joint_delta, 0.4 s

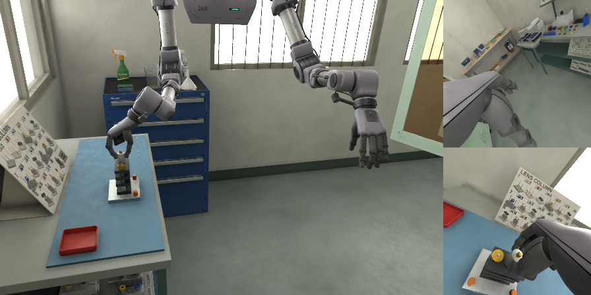R joints -2 -5 85 -43 -77 95, 408 -338 162, 11 1 -99, 7 -100 0, 20, tips 15 28 124, 22 63 125, 5 63 125, -12 43 56, -28 40 51. L joints 21 21 78 22 -63 -5, 592 425 269, 0 0 -100, -100 0 0, 96, tips 15 12 123, 26 -105 124, 5 -106 125, -16 -106 122, -40 -102 103. Torso joints 777. Base. Camera 1528 0 703, -91 2 -41, 0 100 3

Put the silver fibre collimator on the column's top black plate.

R500501490499508508485t502520494i499491497m500490496r500499500l500500500 L500500500501500500500 B500500500
